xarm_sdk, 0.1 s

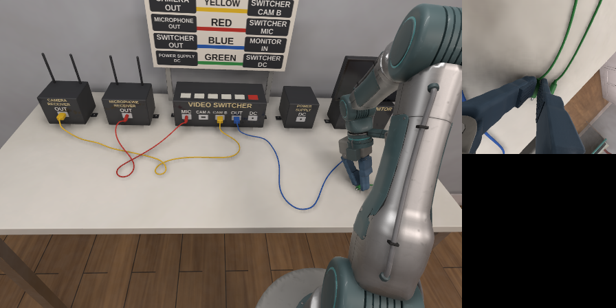R 463 -59 11, -29 -38 -88, -54 -70 48, 7. Base. Camera -204 184 637, 71 19 -68, 31 -95 5
arm.set_servo_cartesian([463.5, -59.0, 11.4, 151.5, 0.0, -37.6])
arm.set_gripper_position(65)
base.move(0.0, 0.0, 0.0)

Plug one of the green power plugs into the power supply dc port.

arm.set_servo_cartesian([463.6, -59.5, 13.1, 151.6, -0.1, -37.6])
arm.set_gripper_position(36)
base.move(0.0, -0.2, 0.0)
